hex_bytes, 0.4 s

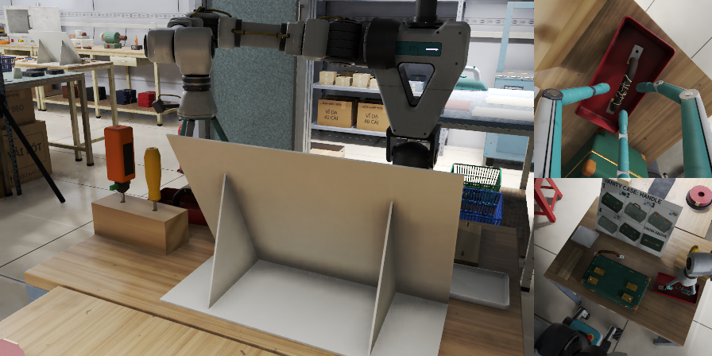R -147 362 1038, -1 100 0, 27 0 96, 50, tips 0 -32 200, 27 16 199, -27 16 200. Camera 1222, 0 32 95, 100 -1 0

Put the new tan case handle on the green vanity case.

6277435A8800800800B64800800800800800800800800800
